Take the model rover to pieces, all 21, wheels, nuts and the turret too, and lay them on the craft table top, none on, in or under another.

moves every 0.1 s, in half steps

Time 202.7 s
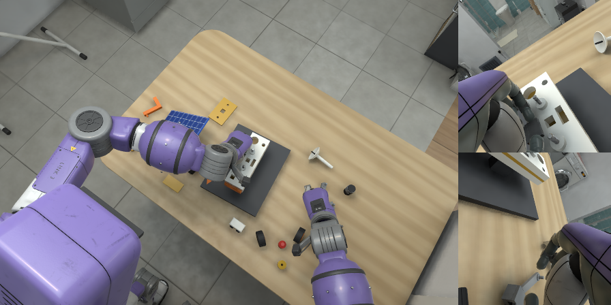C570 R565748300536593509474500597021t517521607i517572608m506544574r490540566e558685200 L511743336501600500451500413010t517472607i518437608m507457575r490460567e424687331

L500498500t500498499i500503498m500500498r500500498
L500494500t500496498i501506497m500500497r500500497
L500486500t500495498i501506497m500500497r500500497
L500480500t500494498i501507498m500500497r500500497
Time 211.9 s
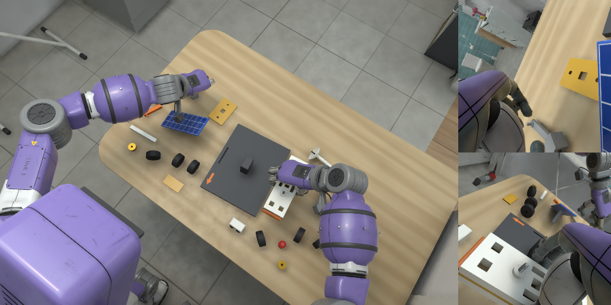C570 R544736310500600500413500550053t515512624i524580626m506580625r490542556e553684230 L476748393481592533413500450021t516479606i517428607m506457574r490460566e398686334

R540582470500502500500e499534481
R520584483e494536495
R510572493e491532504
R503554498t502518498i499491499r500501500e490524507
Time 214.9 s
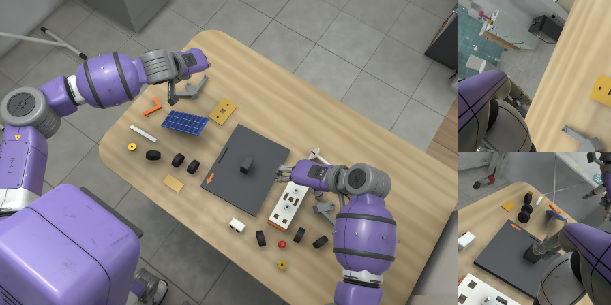C570 R548722307499600499414500550096t515488623i524606624m507606626r490540566e554679228 L476722393481592533413500450070t515512623i515396624m506457574r490460566e395674335

hold
hold
hold
hold
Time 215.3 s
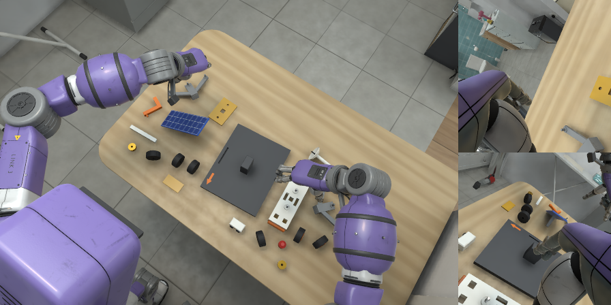C570 R548722307499600499414500550096t515488623i524606624m507606626r490540566e554679228 L476722393481592533413500450070t515512623i515396624m506457574r490460566e395674335

done
